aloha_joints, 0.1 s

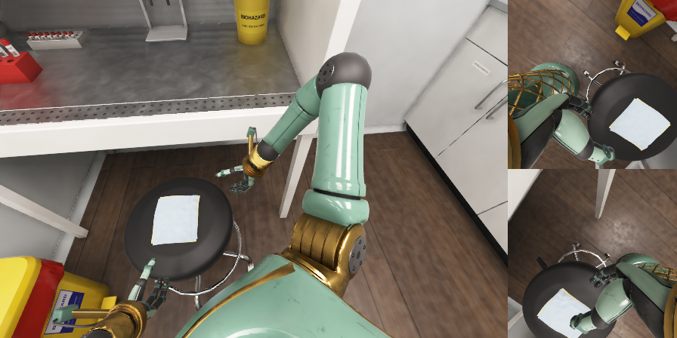R joints 148 46 -17 124 -140 3 -119, 366 -262 683, 72 54 -44, -37 -24 -90, 60, tips 12 3 104, 18 75 106, 3 76 105. L joints 88 39 68 140 45 58 63, 319 18 686, 56 -72 -40, 29 -28 92, 60, tips 12 -3 104, 18 -76 105, 3 -75 105. Torso joints 481. Camera 100 -58 1211, 36 -45 -82, -78 -63 0
[1.530, 0.686, 1.194, 2.439, 0.792, 1.015, 1.100, 0.74, 0.012, -0.003, 0.104, 0.018, -0.076, 0.105, 0.003, -0.075, 0.105, 2.577, 0.795, -0.297, 2.169, -2.444, 0.052, -2.077, 0.74, 0.012, 0.003, 0.104, 0.018, 0.075, 0.106, 0.003, 0.076, 0.105, 0.481]

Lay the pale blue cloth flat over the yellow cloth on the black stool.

done
